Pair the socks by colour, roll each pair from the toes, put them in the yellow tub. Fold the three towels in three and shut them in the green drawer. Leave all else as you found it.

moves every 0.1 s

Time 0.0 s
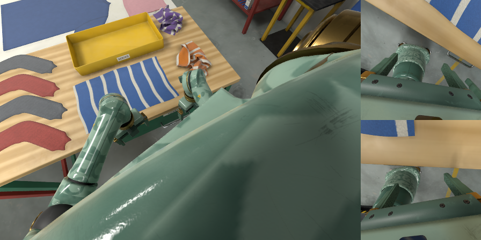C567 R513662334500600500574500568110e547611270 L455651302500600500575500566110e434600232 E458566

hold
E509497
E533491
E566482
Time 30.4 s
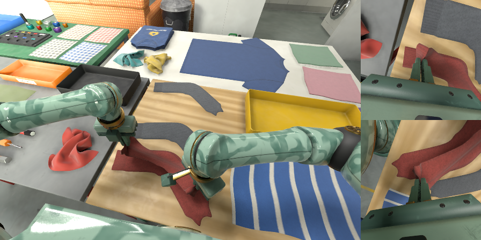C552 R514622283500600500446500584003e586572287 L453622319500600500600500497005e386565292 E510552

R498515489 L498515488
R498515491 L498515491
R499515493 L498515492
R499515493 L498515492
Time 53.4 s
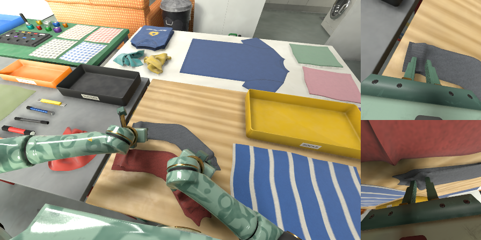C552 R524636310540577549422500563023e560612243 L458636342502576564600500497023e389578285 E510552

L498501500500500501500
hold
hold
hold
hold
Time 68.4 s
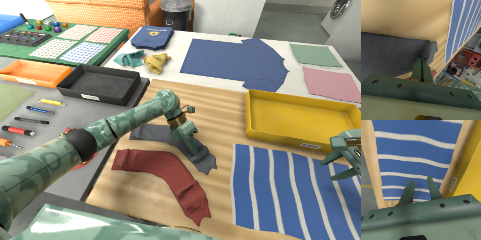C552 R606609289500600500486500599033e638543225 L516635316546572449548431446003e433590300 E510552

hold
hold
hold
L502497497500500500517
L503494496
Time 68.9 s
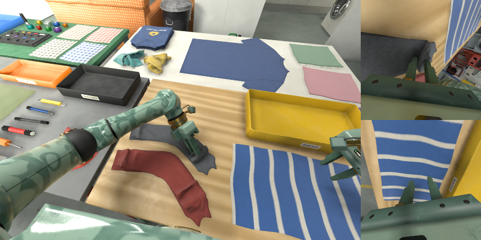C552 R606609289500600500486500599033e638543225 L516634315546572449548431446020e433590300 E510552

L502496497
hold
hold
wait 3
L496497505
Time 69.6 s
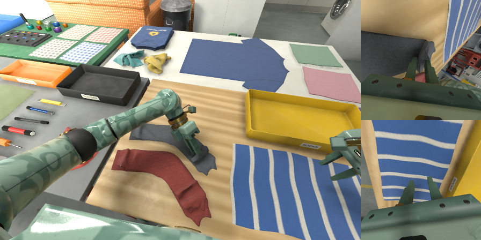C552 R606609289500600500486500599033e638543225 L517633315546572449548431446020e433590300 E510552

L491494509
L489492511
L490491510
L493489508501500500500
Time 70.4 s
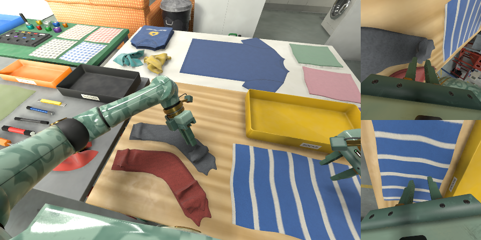C552 R606609289500600500486500599033e638543225 L512624320542579455553439441020e428584305 E510552

L502487497511500511500
L504493497511500510500
L505498495510500509500
L506501492510500509500e513496504
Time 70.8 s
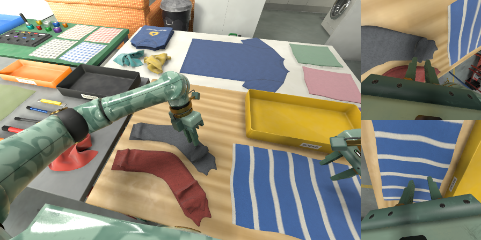C552 R606609289500600500486500599033e638543225 L513621319528591470561459432020e431579309 E510552

L508502490510500510500e516497504
L511503488510500509500
L512503487510500509500
L512503487509500509500
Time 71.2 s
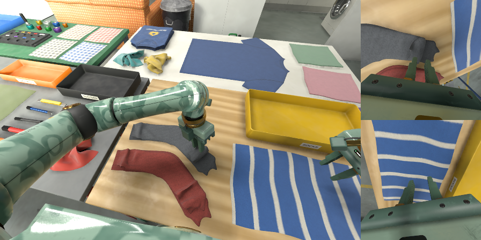C552 R606609289500600500486500599033e638543225 L518622314515598485566479428020e438577311 E510552

L512502486509501508500
L511502486508501507500
L511502488507500507500
L509502491505500505500
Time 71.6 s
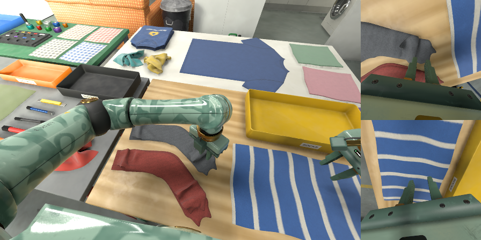C552 R606609289500600500486500599033e638543225 L523624308503600497567496426020e449574312 E510552

L506501493503500503500
L503501495
L500500499501500500500
hold
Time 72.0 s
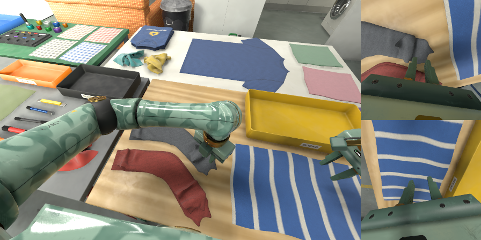C552 R606609289500600500486500599033e638543225 L525624306500600501567500426020e452573312 E510552

L500499500500500500500
hold
L500500499500500500508
L500505499
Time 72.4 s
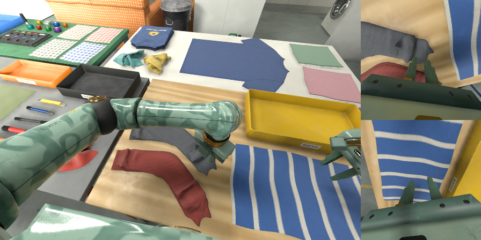C552 R606609289500600500486500599033e638543225 L525624306500600501567500426024e452573312 E510552

L501511499
L502515498
L502516498
L501515498
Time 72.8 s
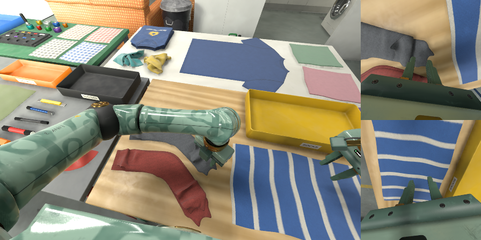C552 R606609289500600500486500599033e638543225 L525630306500600501567500426028e453576310 E510552

L501514498500500500500
L500512499
L500509500
L500507501
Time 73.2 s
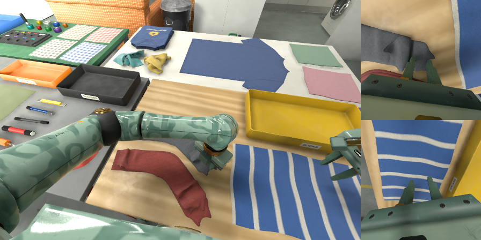C552 R606609289500600500486500599033e638543225 L526636305500600500567500426028e453580308 E510552

L499507500
L499506499
L500505499
L500503499
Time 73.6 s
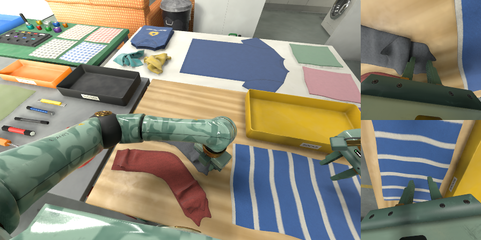C552 R606609289500600500486500599033e638543225 L526638306500600501567500426028e453581307 E510552

L500504500
hold
hold
L498504501500500500490
L497504503500500500490e496505497
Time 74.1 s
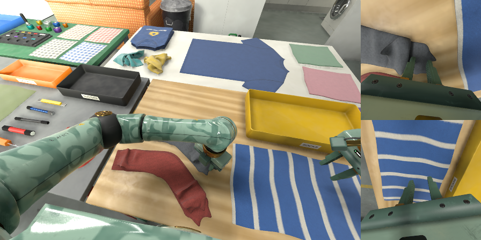C552 R606609289500600500486500599033e638543225 L526638306500600501567501426018e453581307 E510552

L497504502499500500497
hold
hold
hold
hold
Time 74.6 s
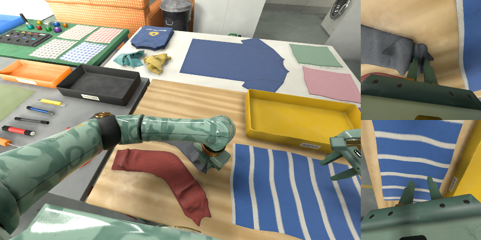C552 R606609289500600500486500599033e638543225 L525638306500600500567500425015e452582307 E510552

L497504502500500500492
L495504504500500500492
L496504503500500500495
hold
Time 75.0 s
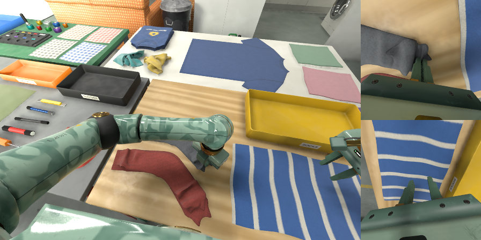C552 R606609289500600500486500599033e638543225 L524638307501600500567500425003e451582307 E510552

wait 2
L498501501
L497498501499500500500
L497494501498500498500
L497490502497500497500
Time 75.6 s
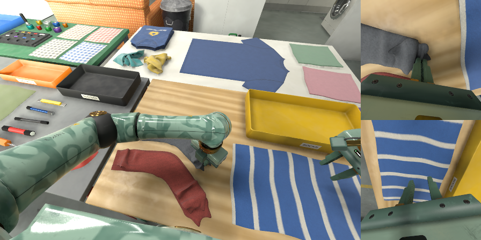C552 R606609289500600500486500599033e638543225 L523636308502600498567497425003e450581307 E510552

L497490502496500497500
L498491502496500496500
L497492503495500495500
L496493503493500494500
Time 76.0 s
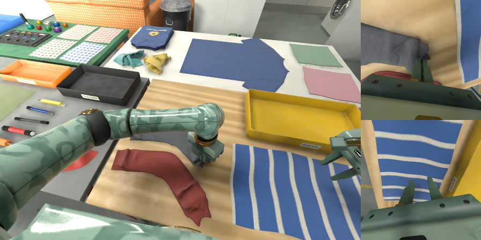C552 R606609289500600500486500599033e637543225 L522633309509599491566487426003e446580308 E510552

L495493504492500493500
L495493505491500492500
L495495506490499491500
L494497506491500491500
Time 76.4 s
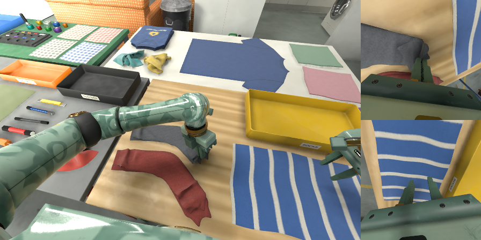C552 R606609289500600500486500599033e638543225 L520630311521595477564469429003e439582307 E510552

L494498506491500491500
L495499505491500492500
L495500505491500492500
L494500505491500492500
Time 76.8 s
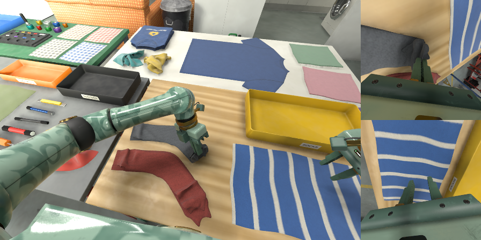C552 R606609289500600500486500599033e638543225 L518630314531589466559454434003e433584305 E510552

L494500505492500492500
L495501505492500493500
L496503505493500494500
L496504504494500494500
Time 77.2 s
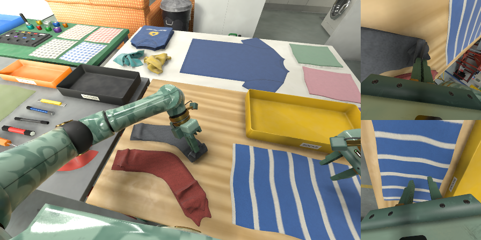C552 R606609289500600500486500599033e638543225 L516631316541579455553439441003e431586304 E510552

L496505503494499495500
L496505504495499495500
L497504503496500496500
L498503501497500497500
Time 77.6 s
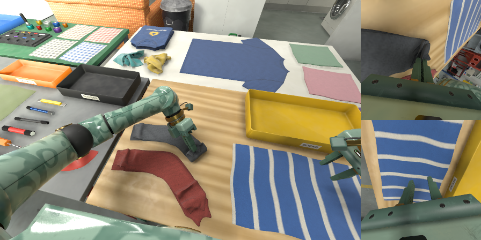C552 R606609289500600500486500599033e638543225 L514633318546573449549431446003e431588302 E510552

L499501500
hold
hold
L500500500
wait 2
L501498499500500500514
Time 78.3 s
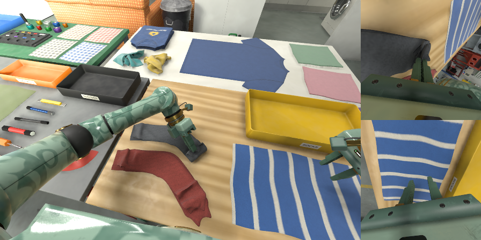C552 R606609289500600500486500599033e638543225 L514633318547572449548431446003e431588302 E510552

L502497498500500500510
L501497498
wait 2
L500500499
hold
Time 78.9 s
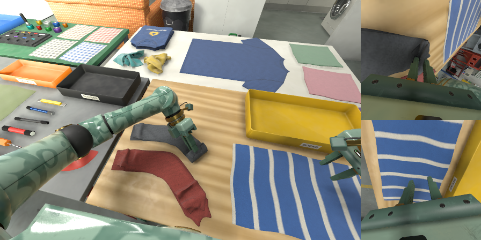C552 R606609289500600500486500599033e638543225 L514632317547572449548431446013e431588302 E510552

hold
hold
L495499505
L490499510
L488499513
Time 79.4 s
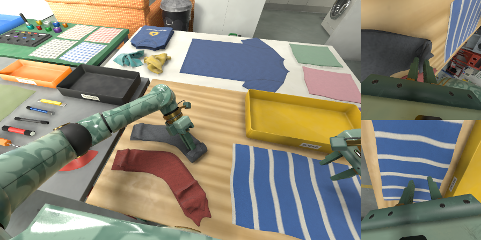C552 R606609289500600500486500599033e638543225 L512632320547572449548431446013e430587302 E510552

L488498513
L489497511
L492496508
L496492504503500503500
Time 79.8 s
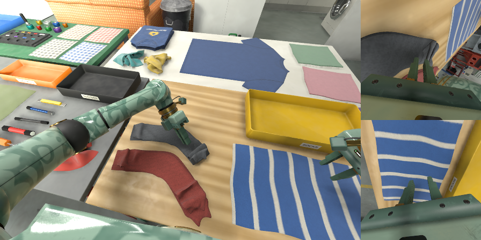C552 R606609289500600500486500599033e638543225 L508631325547573449549431446013e429585304 E510552

L498487502506500506500
L499483501509500508500
L498481501510500509500
L498485501510501510500e500489508
